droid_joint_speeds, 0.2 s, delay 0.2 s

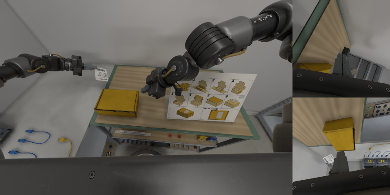R joints 114 23 -102 136 -45 -16 -64, 415 3 253, 25 58 -77, -97 15 -21, 0. L joints 89 56 -107 73 -15 44 -21, 667 329 191, 36 -83 -44, 17 -40 90, 0. Torso joints 720. Base. Head -1 54. Camera 123 -2 605, 58 -1 -81, -2 -100 0

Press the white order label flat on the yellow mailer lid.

[-0.09, -0.10, -0.02, -0.16, 0.00, 0.07, -0.04, 0.86, 0.10, -0.02, -0.06, 0.19, -0.10, 0.03, -0.10, 0.96, 0.000, 0.000, 0.000, 0.00, 0.00, 0.00]
